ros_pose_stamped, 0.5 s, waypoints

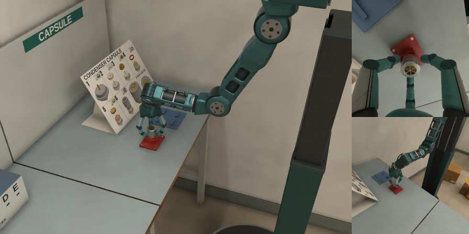R 517 -11 66, -1 0 -100, -51 86 1, 52, tips 0 -34 152, 30 17 152, -30 17 152. Base. Camera -87 1129 1056, 32 -75 -58, -92 -40 0
pose: {position: {x: 0.5173, y: -0.0112, z: 0.0660}, orientation: {x: 0.266, y: -0.964, z: -0.002, w: 0.003}}
gripper: {position: 0.0517}
thumb: {thumb_x: 0.0000, thumb_y: -0.0339, thumb_z: 0.1524}
index: {index_x: 0.0298, index_y: 0.0172, index_z: 0.1524}
middle: {middle_x: -0.0296, middle_y: 0.0171, middle_z: 0.1521}
base: {forward: 0.0000, left: 0.0000, turn_left: 0.000}

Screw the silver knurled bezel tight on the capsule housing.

pose: {position: {x: 0.5166, y: -0.0116, z: 0.0664}, orientation: {x: 0.627, y: -0.779, z: 0.001, w: -0.001}}
gripper: {position: 0.0519}
index: {index_x: 0.0298, index_y: 0.0173, index_z: 0.1524}
middle: {middle_x: -0.0296, middle_y: 0.0172, middle_z: 0.1520}
base: {forward: -0.0002, left: 0.0000, turn_left: 0.000}
